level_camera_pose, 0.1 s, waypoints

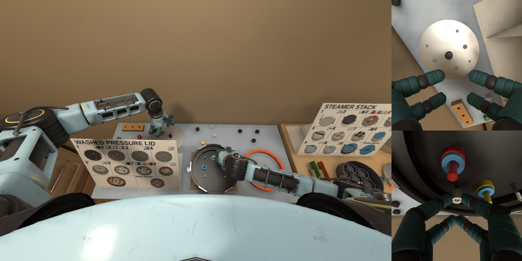R 142 636 222, 1 86 51, -100 0 2, 10, tips 19 -12 131, 19 13 131, -19 4 128, -19 -7 128. L -171 598 348, 0 100 0, -44 0 -90, 28, tips 19 22 109, 19 -22 109, -19 -22 109, -19 22 109. Base. Head 0 60. Camera 730, 0 87 49, 100 0 0
R535659306501586551400500502010t500500500i500500500m500500500r500500500 L457649337500600500456500410028t500500500i500500500m500500500r500500500 B500500500 E500500

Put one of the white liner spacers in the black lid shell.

R536662306502586551400500504000t500512495i500481491m500489493r500512494 L457649337500600500456500410029 B500499500 E501498
